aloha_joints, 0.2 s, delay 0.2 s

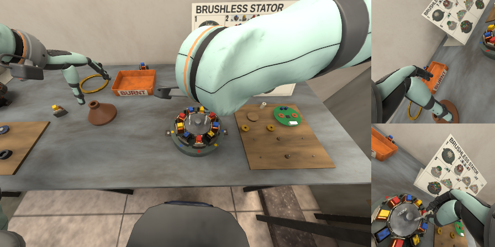R joints 131 48 -84 127 124 -118 163, 429 -38 972, 0 0 -100, 95 -30 0, 4, tips 12 31 104, 20 48 105, 5 49 105. L joints 55 68 4 129 127 -134 89, 463 268 1003, 0 0 -100, -97 26 0, 81, tips 13 10 103, 18 -89 104, 3 -90 105. Torso joints 137. Base. Head 3 41. Camera 216 6 1229, 54 4 -84, 6 -100 -1
[0.964, 1.192, 0.078, 2.256, 2.213, -2.338, 1.548, 1.00, 0.013, 0.010, 0.103, 0.018, -0.089, 0.104, 0.003, -0.090, 0.105, 2.278, 0.837, -1.459, 2.224, 2.158, -2.054, 2.848, 0.05, 0.012, 0.031, 0.104, 0.020, 0.048, 0.105, 0.005, 0.049, 0.105, 0.137, 0.000, 0.000, 0.000, 0.059, 0.721]

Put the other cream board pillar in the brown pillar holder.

[0.967, 1.193, 0.076, 2.256, 2.213, -2.338, 1.549, 1.00, 0.013, 0.010, 0.103, 0.018, -0.089, 0.104, 0.003, -0.090, 0.105, 2.113, 1.003, -1.363, 2.241, 2.023, -2.033, 2.582, 0.00, 0.014, 0.043, 0.100, 0.019, 0.041, 0.104, 0.004, 0.043, 0.102, 0.137, 0.000, 0.000, 0.000, 0.059, 0.722]
